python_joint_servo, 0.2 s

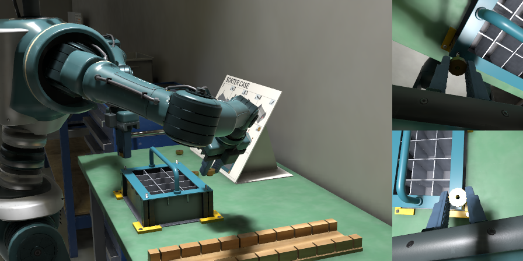R joints 58 68 -75 113 -72 58 -61, 384 -185 126, -3 63 -78, 100 6 1, 25. L joints 87 30 -103 135 -102 82 112, 262 76 127, 0 0 -100, 9 -100 0, 25. Torso joints 476. Base. Camera -262 -1315 529, 46 86 -23, 88 -48 -3
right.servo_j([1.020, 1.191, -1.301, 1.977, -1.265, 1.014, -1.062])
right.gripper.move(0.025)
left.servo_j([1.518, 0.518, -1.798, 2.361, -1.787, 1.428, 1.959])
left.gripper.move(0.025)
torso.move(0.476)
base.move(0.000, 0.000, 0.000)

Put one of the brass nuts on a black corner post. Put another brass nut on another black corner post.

right.servo_j([1.013, 1.214, -1.292, 1.998, -1.234, 1.036, -1.109])
right.gripper.move(0.001)
left.servo_j([1.517, 0.520, -1.797, 2.360, -1.786, 1.425, 1.955])
left.gripper.move(0.001)
